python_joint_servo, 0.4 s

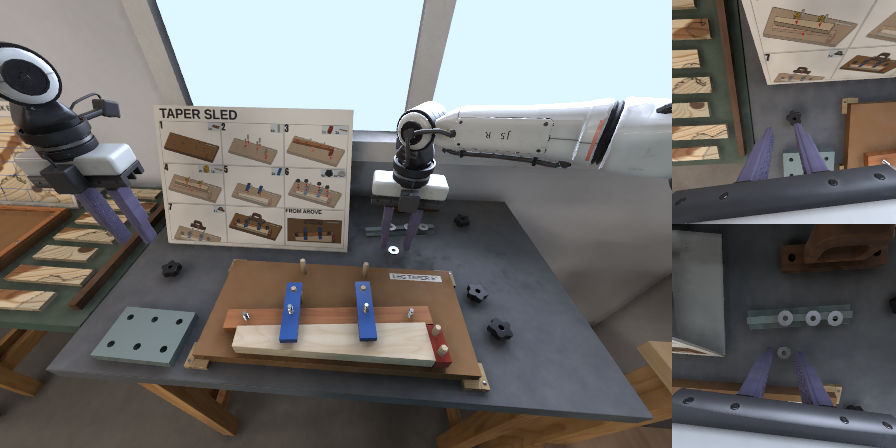R joints 103 20 -112 73 -73 77 -124, 547 -116 29, 0 0 -100, -11 -99 0, 38. L joints 121 61 -117 93 104 -90 32, 469 379 113, 0 0 -100, 5 -100 0, 35. Torso joints 325. Base. Camera 153 3 440, 74 3 -67, 3 -100 0
right.servo_j([1.795, 0.343, -1.952, 1.281, -1.271, 1.346, -2.173])
right.gripper.move(0.038)
left.servo_j([2.114, 1.070, -2.043, 1.628, 1.819, -1.571, 0.551])
left.gripper.move(0.035)
torso.move(0.325)
base.move(0.000, 0.000, 0.000)

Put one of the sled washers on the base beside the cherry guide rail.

right.servo_j([1.764, 0.339, -1.961, 1.274, -1.289, 1.320, -2.172])
right.gripper.move(0.000)
